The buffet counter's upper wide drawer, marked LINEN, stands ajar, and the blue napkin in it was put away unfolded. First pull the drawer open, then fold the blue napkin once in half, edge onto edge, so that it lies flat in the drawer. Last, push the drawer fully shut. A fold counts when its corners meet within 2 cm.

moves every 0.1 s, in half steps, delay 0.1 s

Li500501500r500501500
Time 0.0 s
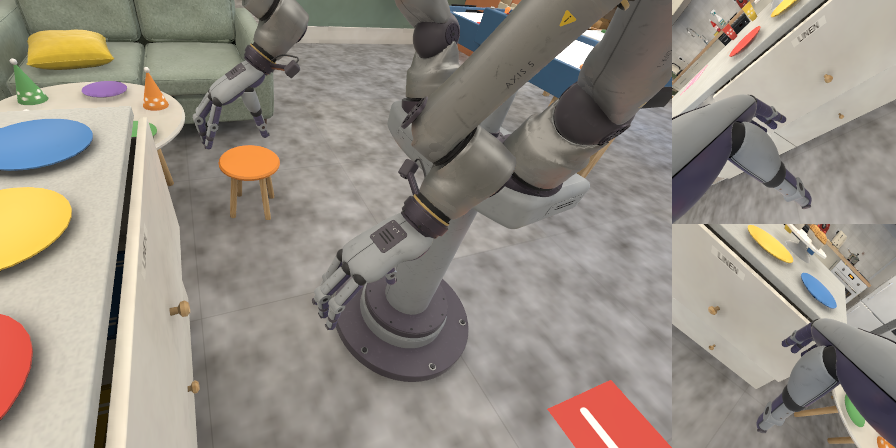C543 R457595416500600500411500454106t516488636i528615637m506616638r482616634 L522606327500600500589500545105t517512636i528385637m505384638r482384634

R502498502 L498502500498502500500t500494501i499506501m500506500r501506500
R507492505500496500500 L493504503494504503500t500489501i499511501m500512500r501512500
R516484507500492500500 L485510507491506506500t500488501i499513500m500512500r501512500
R525476512500490500500 L477516508485510509500t500488500i499511500m500512500r501512500
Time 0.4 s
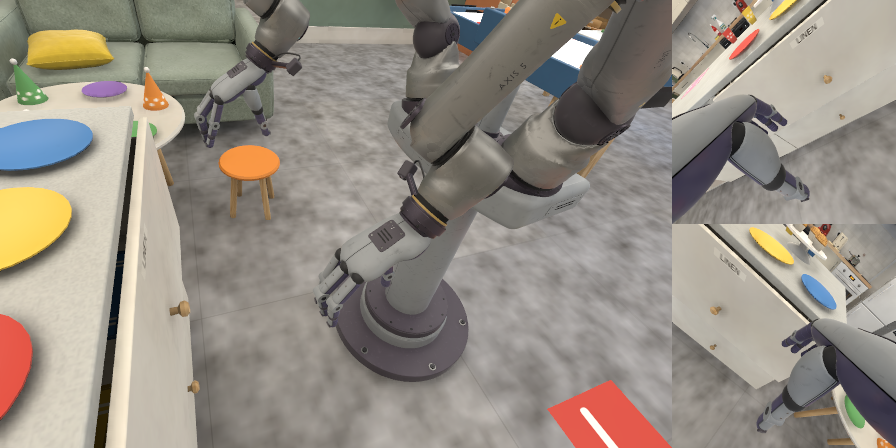C543 R458593417500600500412500453106t516488636i528615637m505616638r482616634 L521607328499600497590502544093t517503637i528394638m505393638r483393634

R532468516500488500500 L472522512478514512500t500489500i499510500m500512500r501512500
R536464519500484500500 L466524515474518515500t500498500i500501500m500501500r501506500
R539462523500482500500 L462528515473520517500t500488500i499507500m500503500r500504500
R541460521500484498500 L462528515473520517500t500497500i500503500m500503500r500502500
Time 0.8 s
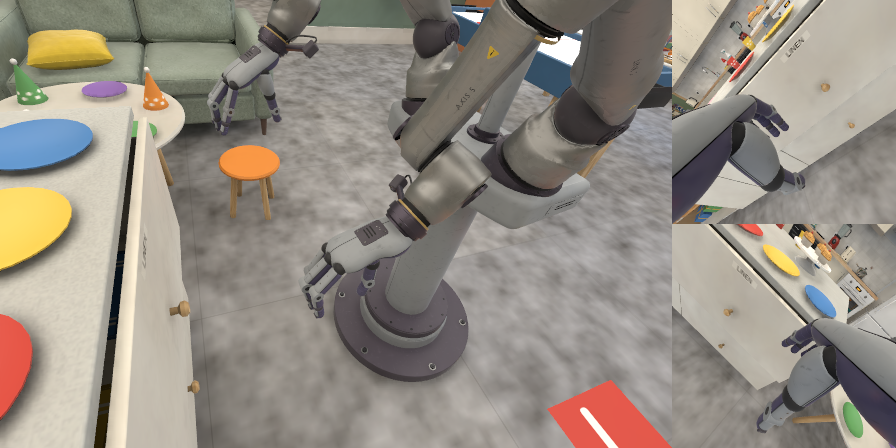C543 R465586420499600500417499444106t516488636i528615637m506616638r482616634 L514611329488598482593517531074t517494637i527403638m505402638r484405634

R538462519500484498500 L463528517473520517500i500503500m500505500
R534468518500486498500 L464528515475518517500t500494500i500504500m500504500
R525478514500490498500 L464530513475518517500t501484498i499509499m500505499
R516486509500494500500 L462530513472520515500t500498500i500502500m500501500
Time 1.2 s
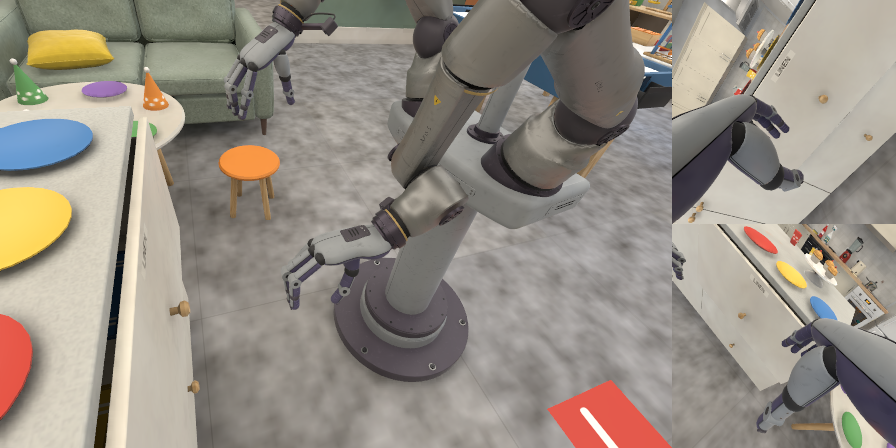C543 R473578425499600501424500435106t516488636i528615637m506616638r482616634 L505617332472590466593534512060t517485637i526410638m506408638r484407634

R509494504500496500500 L463530511472520515500t499508500i500496500m500499500
L464530513473518517500
L464530513473518517500t500506500
L464532513473520517500m500499500
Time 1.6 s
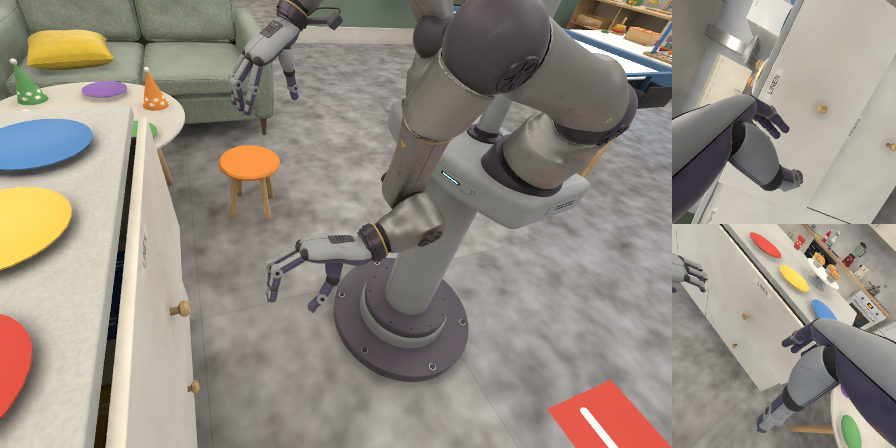C543 R475577425499600501426500433106t516488636i528615637m505616638r482616634 L495624335454575452588546488065t516489637i526408638m505408638r484407634

L463530511475520517500
L463530511473520517500
L463530509472518515500
L463532509474518515500
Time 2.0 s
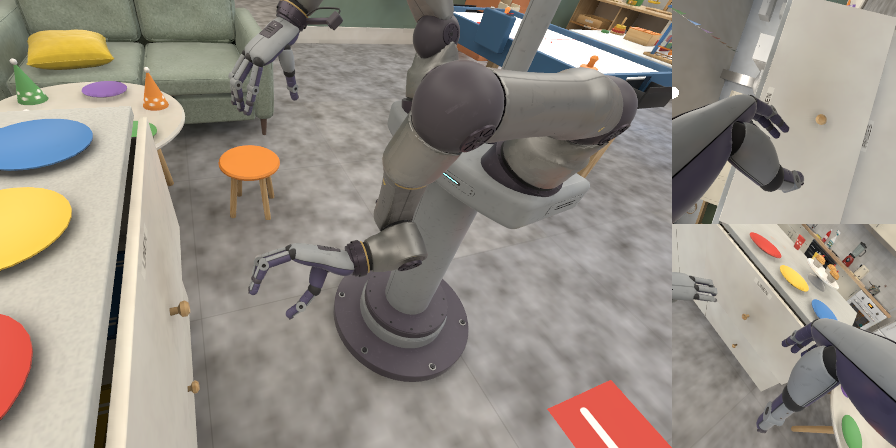C543 R475577425499600501426500433106t516488636i528615637m506616638r482616634 L487629337440560447580551468066t517490637i526408638m505407638r484407634

L463532511475520517500
L463530511473520517500
L463532509472520515500
L463532509472520515500
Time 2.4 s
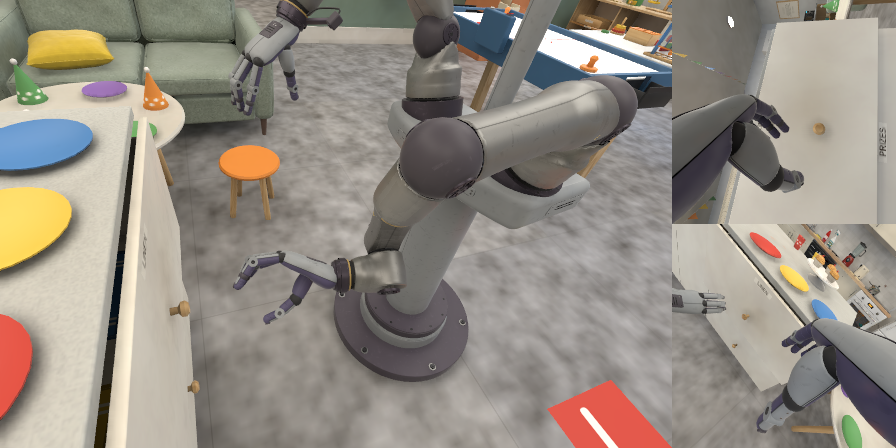C543 R475577425499600500426500433106t516488636i528615637m505616638r482616634 L478635339426541446567552447066t517490637i526408638m506407638r484407634

L463532509473520517500
L463532509475522517500
L463530507474520515500
L461530508472520515500
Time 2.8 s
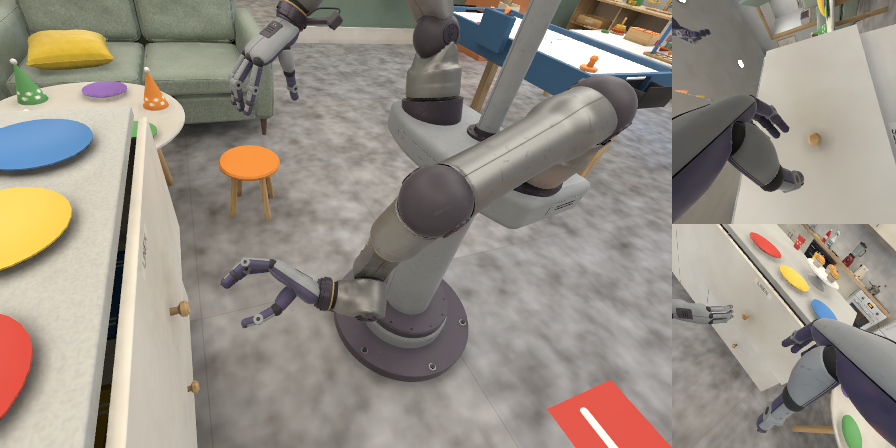C543 R475577425499600500426500433106t516488636i528615637m505616638r482616634 L470641341415520452552546428066t517490637i526408638m505407638r484407634

L465530507474520513500
L469526506480516512500
L476520505483512509500
L484514503489508504500
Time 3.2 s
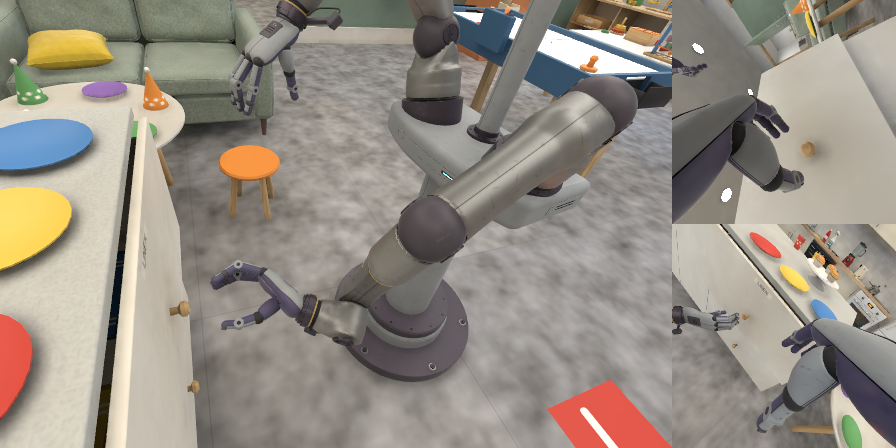C543 R475577425499600501426500433106t516488636i528615637m506616638r482616634 L462646344408503461537537415066t517490637i526408638m506407638r484407634

L492508500494506501500
hold
hold
hold
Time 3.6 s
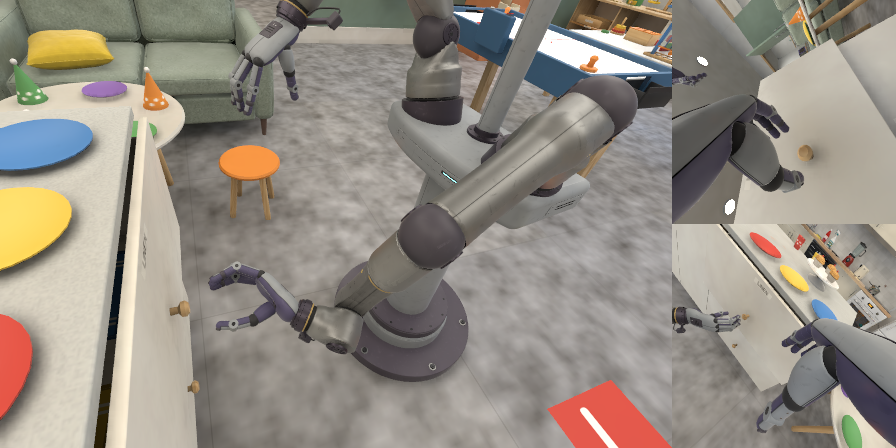C543 R475577425499600500426500433106t516488636i528615637m505616638r482616634 L460647344407500464534534412066t517490637i526408638m506407638r484407634

L492500500t500497500i500503500m500503500r500503500
L481502498t500495500i500505500m500505500r500505500
L469504496m500505500r500505500
L460504493t500496500i500505500m500505500r500505500
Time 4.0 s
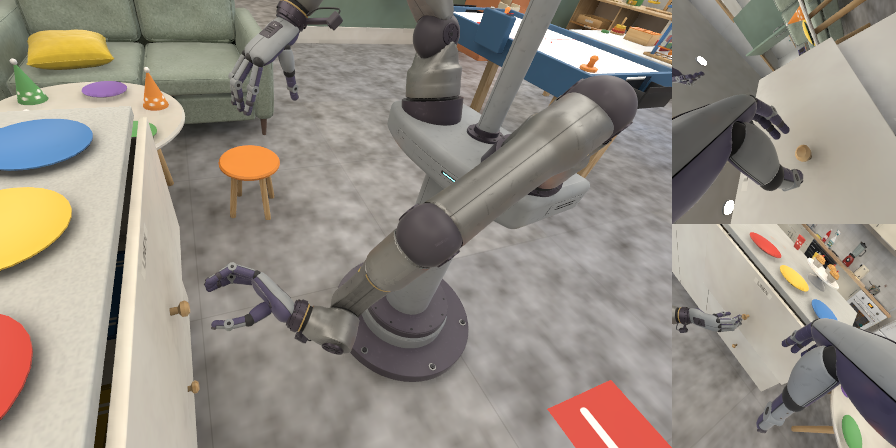C543 R475577425499600501426500433106t516488636i528615637m506616638r482616634 L458648343407500464534534412059t517487637i526411638m506411638r485410634

L451506491t500496500i500505500m500505500r500505500
L451506489t500496500i500504500m500504500r500504500
L457502490t500496500i500503500
L468500490t500495499i500504499m500502499
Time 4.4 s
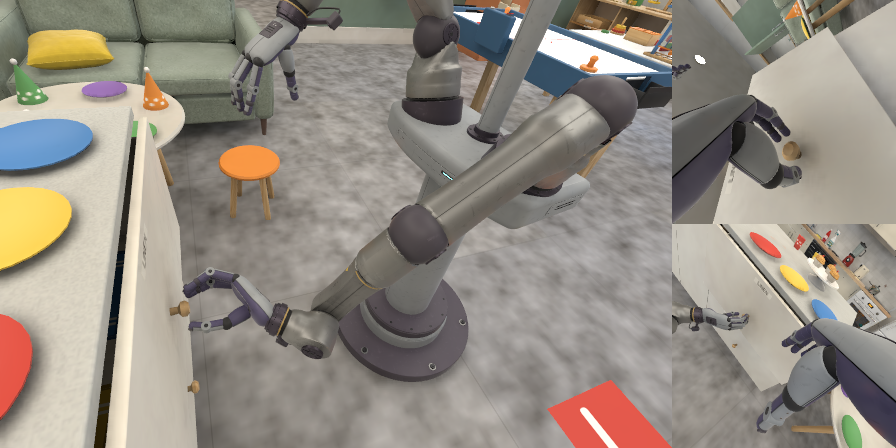C543 R475577425499600501426500433106t516488636i528615637m505616638r482616634 L447649341407500464533534412049t517482637i525417638m506416638r485416634

L478500492t500499500i500501500m500501500
L487500496
L494500499t500501500
hold
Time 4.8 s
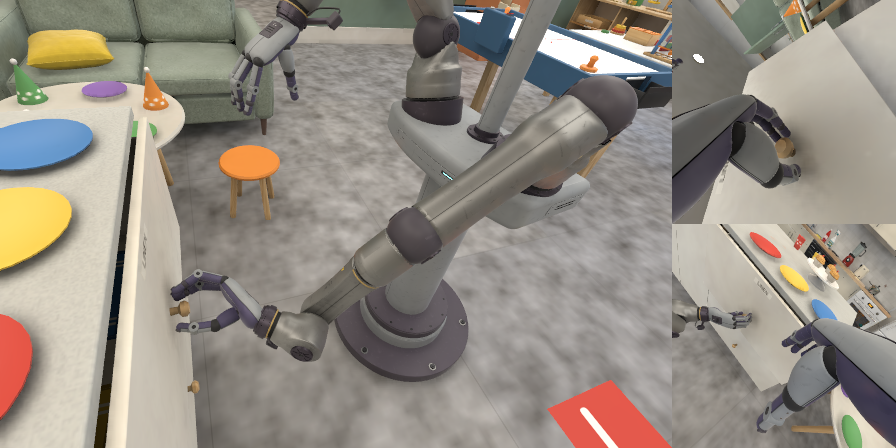C543 R475577425499600501426500433106t516488636i528615637m505616638r482616634 L443649340407500464533534412046t517480637i525418638m505418638r485416634

hold
Lt500498500i500503500m500503500r500503500
Lt500495500i499505500m500505500r500505500
Li499506500m500505500r500505500
Lt500496500i499506500m500505500r500505500
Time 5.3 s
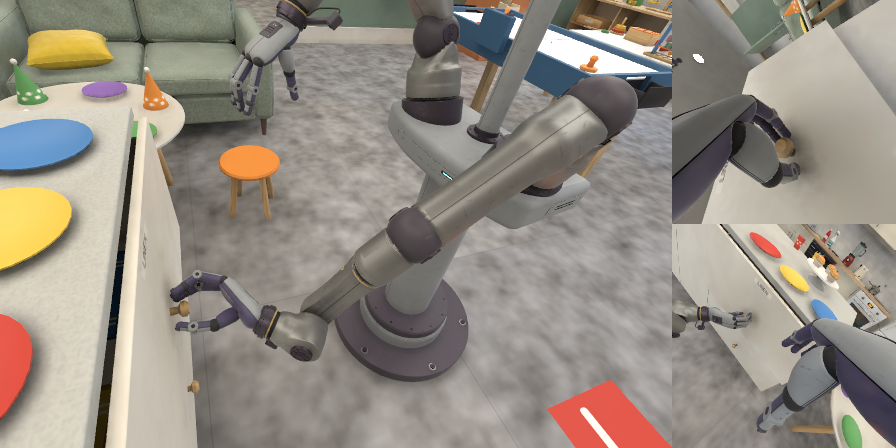C543 R475577425499600500426500433106t516488636i528615637m505616638r482616634 L443648340407500464534534412039t517477637i525422638m505421638r486420634

Lt500497500i499506500m500505500r500505500
Lt500497500i499506500m500505500r500505500
Lt500496500i499506500m500505500r500505500
Lt499496500i499506500m500505500r500505500
